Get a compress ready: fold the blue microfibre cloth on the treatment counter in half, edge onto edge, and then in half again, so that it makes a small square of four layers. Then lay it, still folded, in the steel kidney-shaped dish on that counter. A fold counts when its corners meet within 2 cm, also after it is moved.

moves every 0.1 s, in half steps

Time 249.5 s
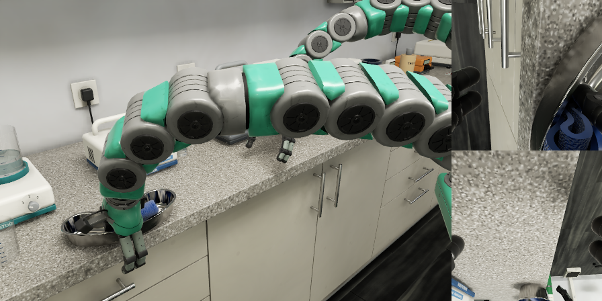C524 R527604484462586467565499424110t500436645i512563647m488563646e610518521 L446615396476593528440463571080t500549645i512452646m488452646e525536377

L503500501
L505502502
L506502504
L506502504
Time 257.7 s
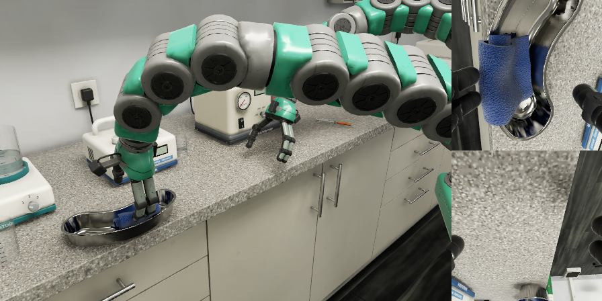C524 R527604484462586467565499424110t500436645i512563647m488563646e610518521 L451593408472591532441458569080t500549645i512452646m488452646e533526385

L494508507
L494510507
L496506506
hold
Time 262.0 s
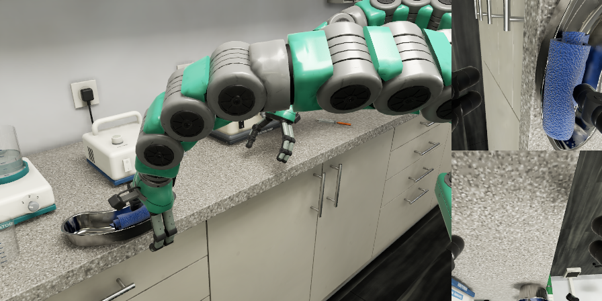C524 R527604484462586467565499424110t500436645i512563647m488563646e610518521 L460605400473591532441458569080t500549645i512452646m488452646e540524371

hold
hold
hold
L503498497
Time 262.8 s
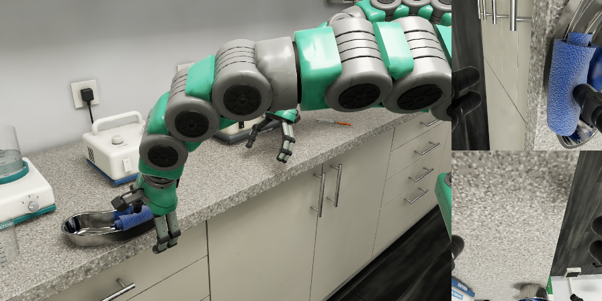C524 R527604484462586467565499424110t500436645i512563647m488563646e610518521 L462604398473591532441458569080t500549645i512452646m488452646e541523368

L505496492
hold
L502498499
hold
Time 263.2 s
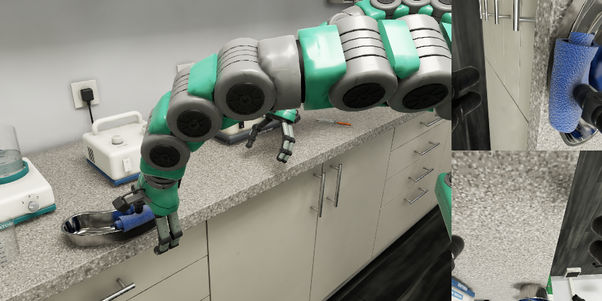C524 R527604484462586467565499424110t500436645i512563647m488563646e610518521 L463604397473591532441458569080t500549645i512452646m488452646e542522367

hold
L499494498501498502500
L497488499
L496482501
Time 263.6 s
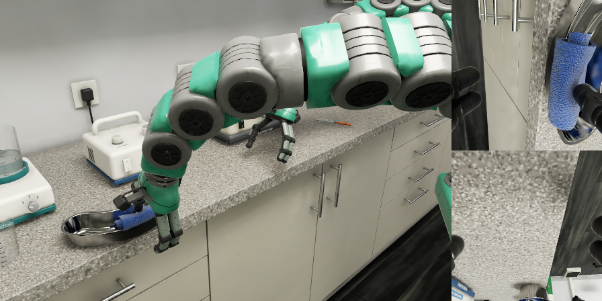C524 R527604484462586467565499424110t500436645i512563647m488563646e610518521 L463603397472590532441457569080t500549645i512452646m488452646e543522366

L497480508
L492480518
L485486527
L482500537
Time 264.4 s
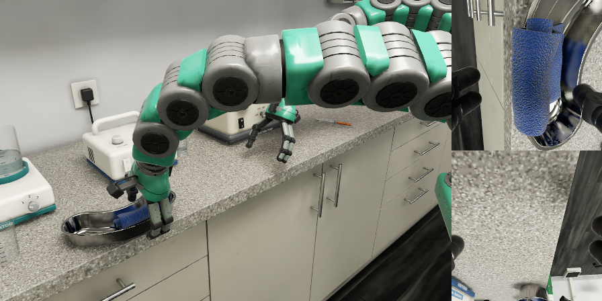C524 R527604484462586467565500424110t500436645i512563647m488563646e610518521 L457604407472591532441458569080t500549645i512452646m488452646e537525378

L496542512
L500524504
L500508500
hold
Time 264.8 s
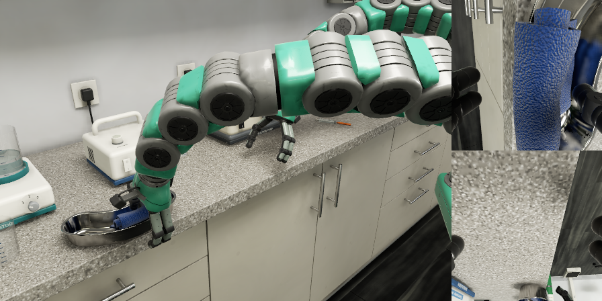C524 R527604484462586467565499424110t500436645i512563647m488563646e610518521 L457610409472590532441457569080t500549645i512452646m488452646e536528378

hold
L501510504
L505518507
L505522507
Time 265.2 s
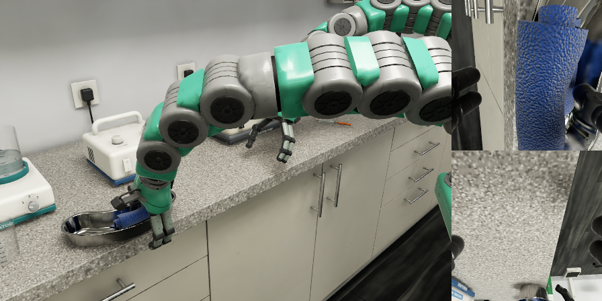C524 R527604484462586467565499424110t500436645i512563647m488563646e610518521 L457612410472590532441457569080t500549645i512452646m488452646e536529378

L504518505
L503514501
L502510499
L503506497
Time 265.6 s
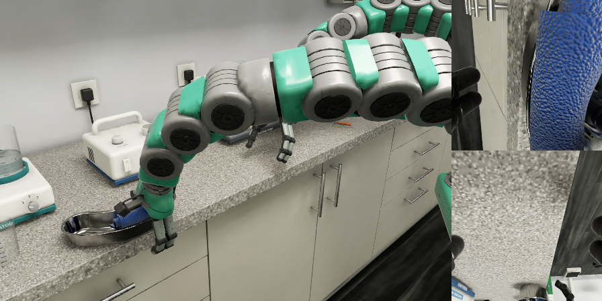C524 R527604484462586467565499424110t500436645i512563647m488563646e610518521 L458615410472590532441457569080t500549645i512452646m488452646e536530378

L504502494
L506500493
L506500493
L506498493
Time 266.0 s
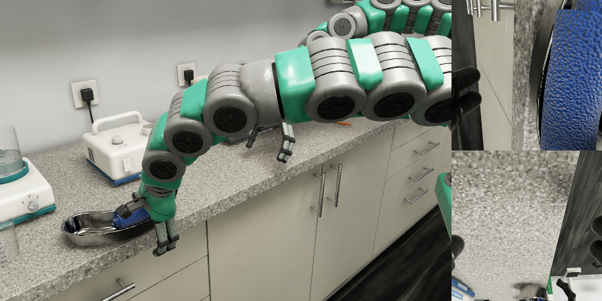C524 R527604484462586467565499424110t500436645i512563647m488563646e610518521 L459615409472590532441457569080t500549645i512452646m488452646e537530376

L505496492
L506498493
L504498494
L503500497
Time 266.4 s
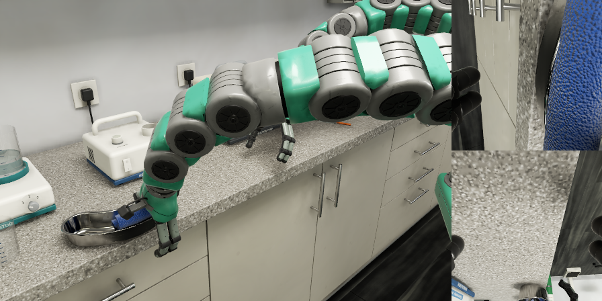C524 R527604484462586467565499424110t500436645i512563647m488563646e610518521 L460615408472590532441457569080t500549645i512452646m488452646e538529375

hold
hold
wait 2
L502502499
L501504497
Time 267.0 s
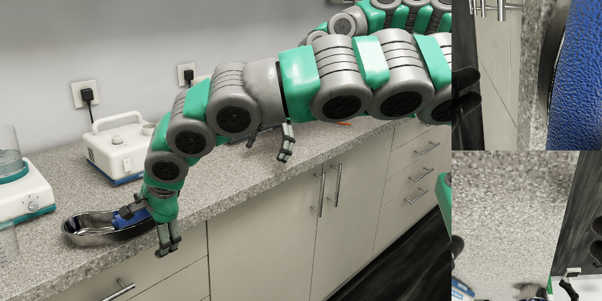C524 R527604484462586467565499424110t500436645i512563647m488563646e610518521 L460615407472590532441457569080t500549645i512452646m488452646e538529374

L501504497
L500504500
L499504503
L498502505
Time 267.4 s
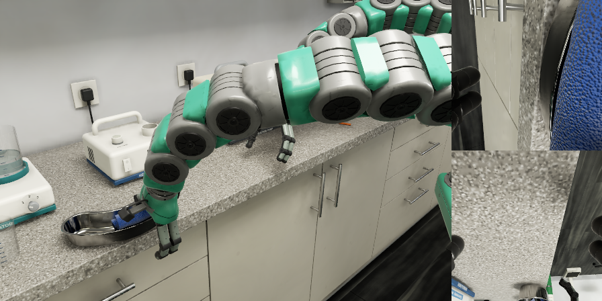C524 R527604484462586467565499424110t500436645i512563647m488563646e610518521 L460616407472590532441457569080t500549645i512452646m488452646e538529374

L496500506
L496500506
hold
L498500501t500499501
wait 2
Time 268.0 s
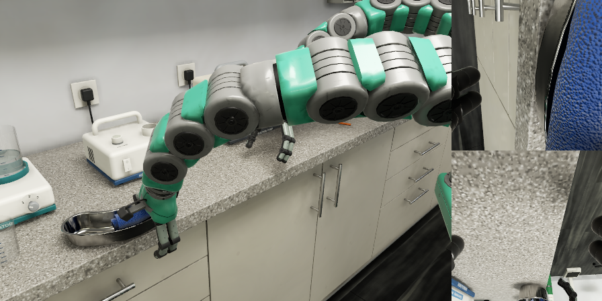C524 R527604484462586467565499424110t500436645i512563647m488563646e610518521 L460616408472590532441457569080t500549646i512452646m488452646e537530375

hold
L498496501
L499492503
L497488503
L497484503t500500499
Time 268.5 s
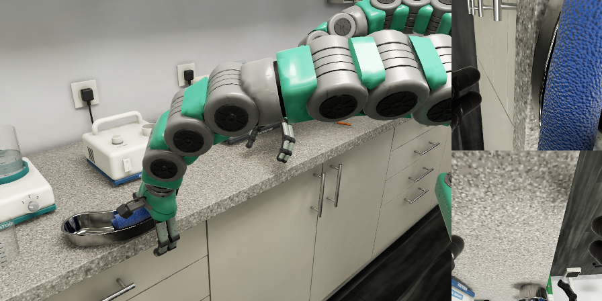C524 R527604484462586467565499424110t500436645i512563647m488563646e610518521 L459614409472590532441457569079t500549646i512452646m488452646e537529376

L494480502
L489480500
L481486490
L478494483
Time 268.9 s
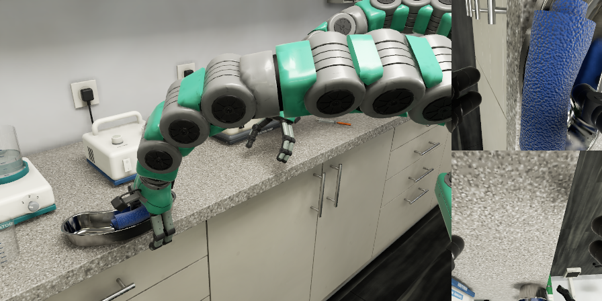C524 R527604484462586467565500424110t500436645i512563647m488563646e610518521 L457611408472590532441457569079t500549645i512452646m488452646e536528377

L479502478
L481508479
L491508488
hold
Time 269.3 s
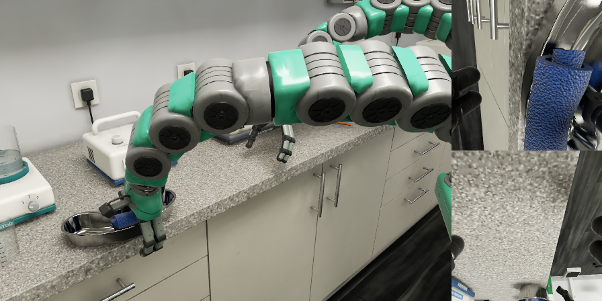C524 R527604484462586467565500424110t500436645i512563647m488563646e610518521 L454612404472590532441457569079t500549645i512452646m488452646e534531378

hold
L500500500
L497502499
L495508498
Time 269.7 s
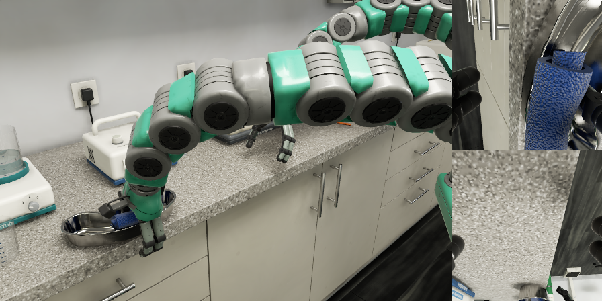C524 R527604484462586467565499424110t500436645i512563647m488563646e610518521 L453612404472590532441457569079t500549645i512452646m488452646e534531378

L493512498
L495512498
L496510495
L500508494
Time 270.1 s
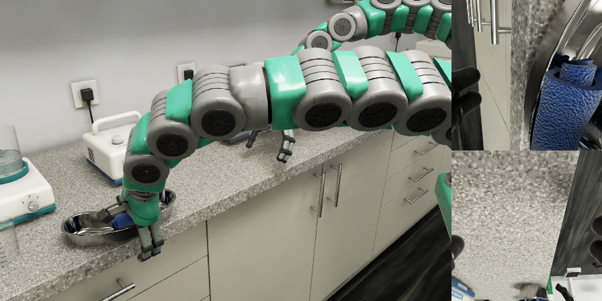C524 R527604484462586467565499424110t500436645i512563647m488563646e610518521 L452614404472590532441457569080t500549645i512452646m488452646e533533378

L502506495
L504502494
L504500494
L506500493
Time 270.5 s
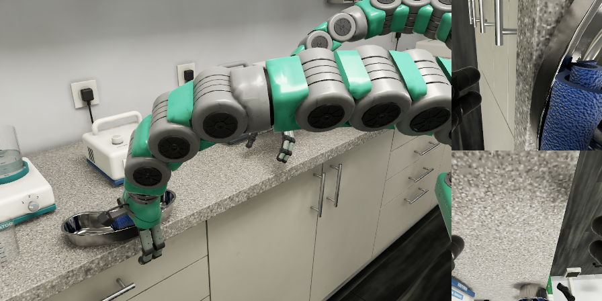C524 R527604484462586467565499424110t500436645i512563647m488563646e610518521 L453615402472590532441457569080t500549645i512452646m488452646e533533377

L506500493
L504500494
L505502496t500500501
L505504496
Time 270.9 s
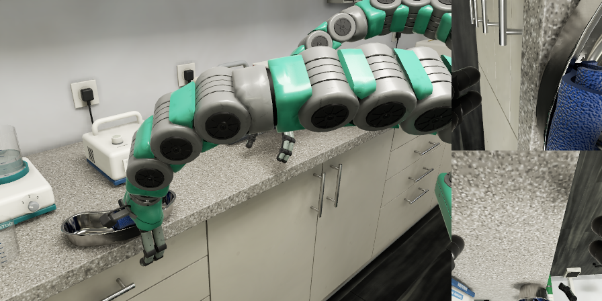C524 R527604484462586467565499424110t500436645i512563647m488563646e610518521 L454615401472590532441457569080t500550646i512452646m488452646e534533375

L503504497
L501504497
L502504499
L502504499t500499500
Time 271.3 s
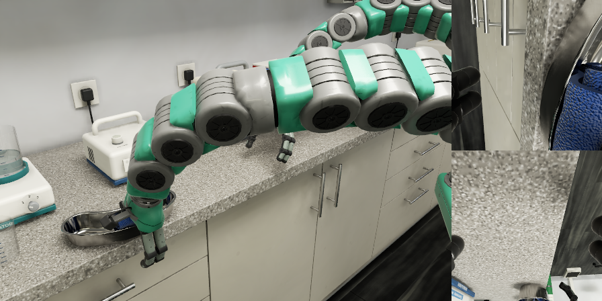C524 R527604484462586467565499424110t500436645i512563647m488563646e610518521 L455615401472590532441457569081t500550646i512452646m488452646e534533374

hold
hold
Lt500498499
hold
hold
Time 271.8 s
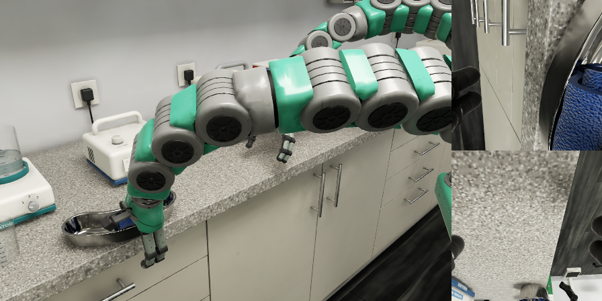C524 R527604484462586467565499424110t500436645i512563647m488563646e610518521 L455615401472590532441457569080t500550645i512452646m488452646e534533374

L502502499499502498500t500498500
L502504499
hold
hold
hold
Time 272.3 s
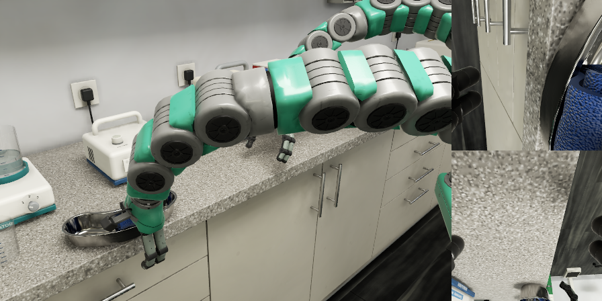C524 R527604484462586467565499424110t500436645i512563647m488563646e610518521 L455616401473591533441458569080t500550645i512452646m488452646e534533374

L500504500498498501500t500498501
L499506503t500497501
L498506505
L496506506
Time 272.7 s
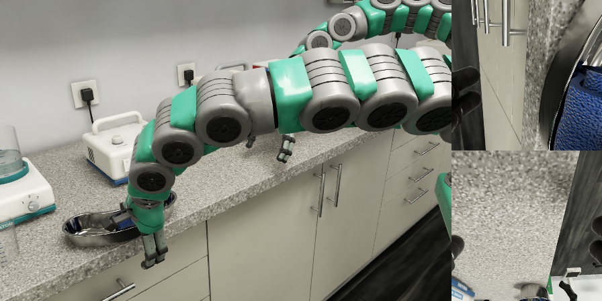C524 R527604484462586467565500424110t500436645i512563647m488563646e610518521 L454616401472590532441457569079t500549646i512452646m488452646e534533375

L494506507
L494504507
L497504508
L497504508t500499500
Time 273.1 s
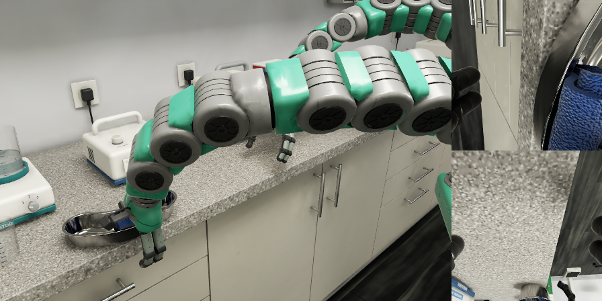C524 R527604484462586467565500424110t500436645i512563647m488563646e610518521 L453616402472590532441457569079t500548646i512452646m488452646e533534376

L495504508
hold
L498504505
hold
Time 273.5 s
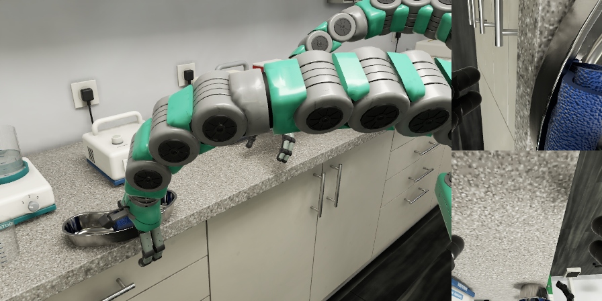C524 R527604484462586467565499424110t500436645i512563647m488563646e610518521 L453616403472590532441457569079t500549645i512452646m488452646e533534377

L499504503
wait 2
Lt500499501
hold
L499502503499500498500t500500501
L499498503
L499492503t500499500
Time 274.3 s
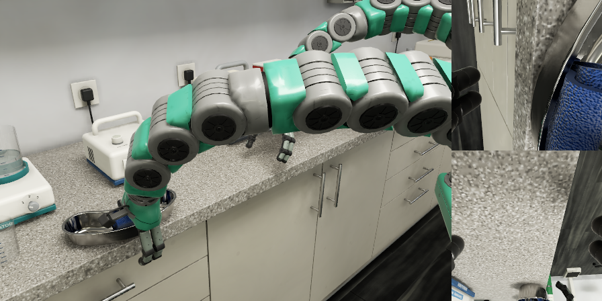C524 R527604484462586467565499424110t500436645i512563647m488563646e610518521 L453616403472590532441457568081t500550646i512452646m488452646e533534378

L496486501
L494480502e499500513
L491474499
L480478486
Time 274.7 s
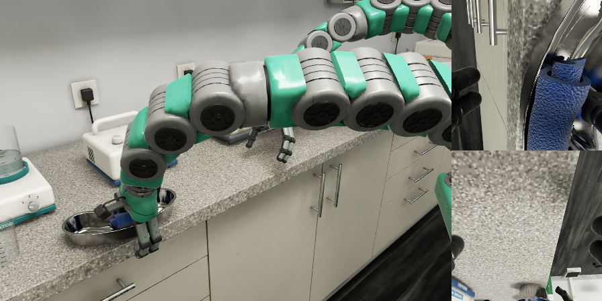C524 R527604484462586467565500424110t500436645i512563647m488563646e610518521 L451611403472591532441458569079t500549646i512452646m488452646e533534380

L468486472t500501500
L458486463
L458482465
L461478466502506499500
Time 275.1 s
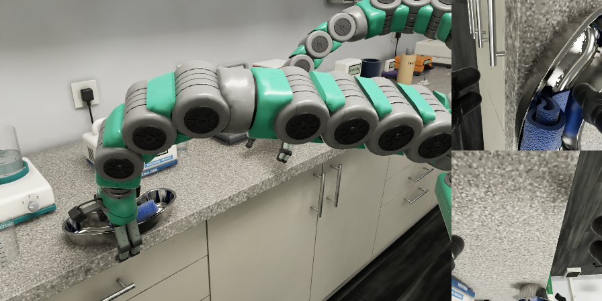C524 R527604484462586467565500424110t500436645i512563647m488563646e610518521 L443608396473591532441458569080t500549646i512452646m488452646e526540381

L462468469503510501500
L469464480503518503500
L473464491506524504500
L482472498506522504500
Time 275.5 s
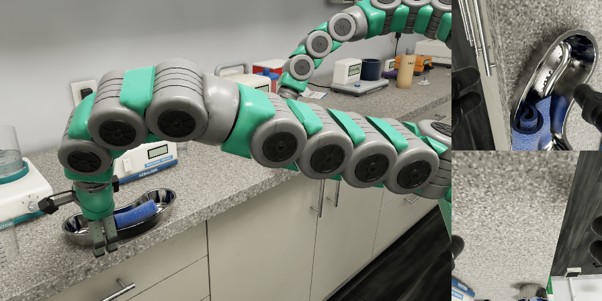C524 R527604484462586467565500424110t500436645i512563647m488563646e610518521 L437600393476590537452455575080t500549646i512452646m488452646e517547375

L488482502506516504500
L490486506507514502500
L488486502507512502500
R500500500 L491490504505512502500
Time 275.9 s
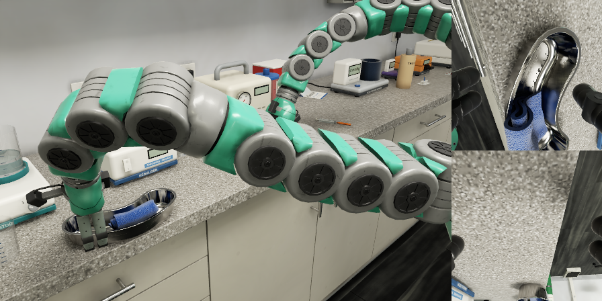C524 R527604484462586467565500424110t500436645i512563647m488563646e610518521 L435597394478588543460452578080t500549646i512452646m488452646e512550366

L496494506505510502500
hold
hold
R500500500 L500500500
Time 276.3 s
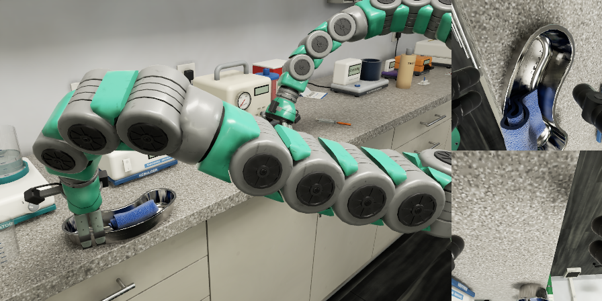C524 R527604484462586467565499424110t500436645i512563647m488563646e610518521 L434597394479587545463450579080t500549646i512452646m488452646e510551362

hold
L500498500500496500500
L507494502499492498500e521442515
L517492504497490497500
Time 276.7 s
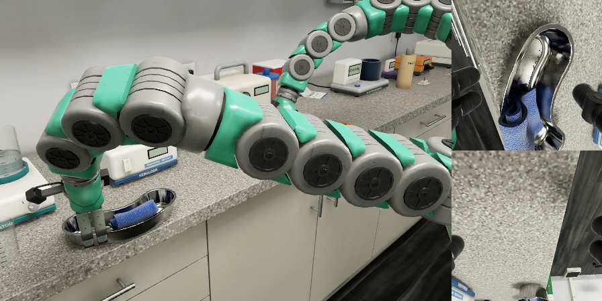C524 R527604484462586467565499424110t500436645i512563647m488563646e610518521 L435597394478587544459451577080t500549646i512452646m488452646e512545364

L525494503494490496500
L524496508493490498500
R500500500 L523494504493488498500
L533494509490484497500
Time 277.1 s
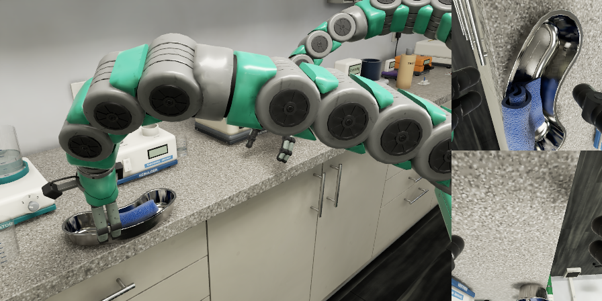C524 R527604484462586467565499424110t500436645i512563647m488563646e610518521 L440595396477589538452455576080t500549646i512452646m488452646e519532367

L547488516486480497500
L563492529480480497500
L573496538474482499500
L577498545471484503500
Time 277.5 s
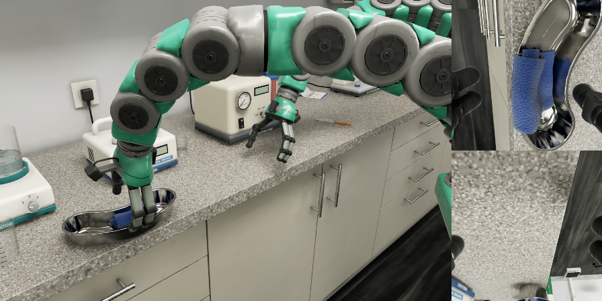C524 R527604484462586467565499424110t500436645i512563647m488563646e610518521 L454595402473594521442467574080t500549646i512452646m488452646e532516378

L578500547471486503500
L570518542475488501500
L558542533483492500500
L541560523491496499500
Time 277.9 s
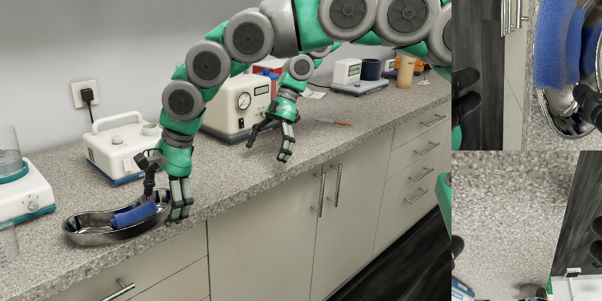C524 R527604484462586467565499424110t500436645i512563647m488563646e610518521 L467600409470595504437477574080t500549646i512452646m488452646e545509395

L525554514
L510548505
L502540499
L497532497
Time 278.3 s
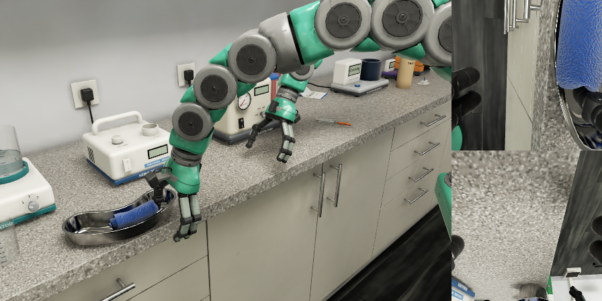C524 R527604484462586467565499424110t500436645i512563647m488563646e610518521 L470610410470595504437477574080t500549646i512452646m488452646e545513398

L496526495
L497518497
L499508498
L500502500
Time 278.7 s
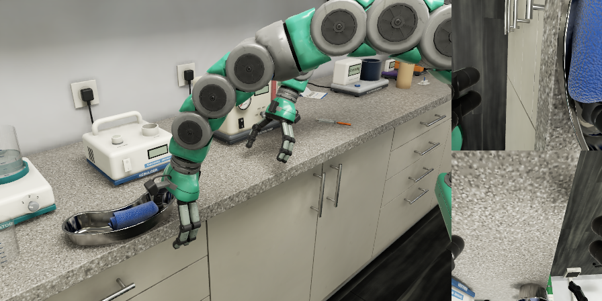C524 R527604484462586467565499424110t500436645i512563647m488563646e610518521 L469613409470595504437477574080t500549646i512452646m488452646e544515398

hold
hold
L499504498
L497508499
L496510500
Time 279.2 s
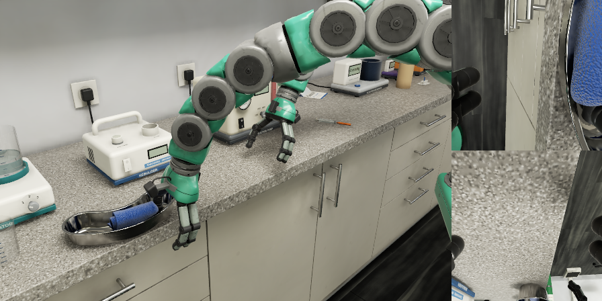C524 R527604484462586467565499424110t500436645i512563647m488563646e610518521 L469614409470595504437477574080t500549646i512452646m488452646e544516398

L496508501
L495506504
L496502506
L496502506
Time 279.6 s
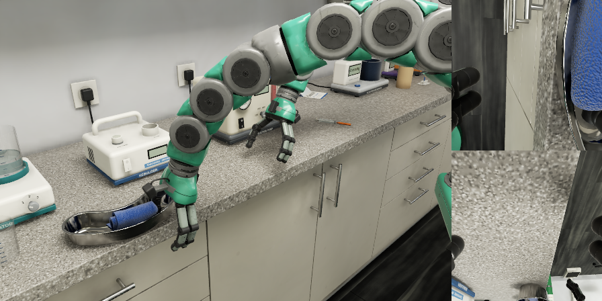C524 R527604484462586467565500424110t500436645i512563647m488563646e610518521 L468615410470595504437477574080t500549646i512452646m488452646e543517398

L496500506
L496500506
L496500506t500500499
hold
